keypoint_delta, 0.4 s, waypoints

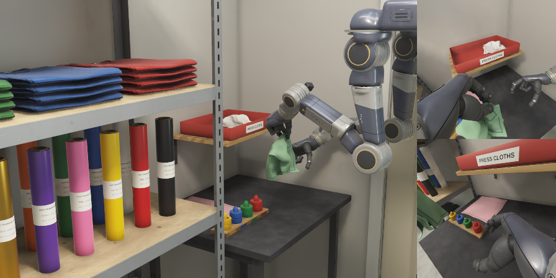R 335 558 1955, -24 67 -70, -95 0 33, 70, tips 15 5 124, 23 89 125, 6 89 125, -10 40 66, -21 39 59. L 264 401 1798, 30 87 40, 70 9 -71, 0, tips 15 -38 125, 25 -49 125, 8 -52 126, -10 -43 56, -22 -42 51. Base. Camera 1490, 0 22 97, 100 2 0

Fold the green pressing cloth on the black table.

R500500500496500501504500498t500500500i501500500m500500500r500500499l500500500 L500500500t502475490i496511495m497512493r500500500l501501501 B500500500
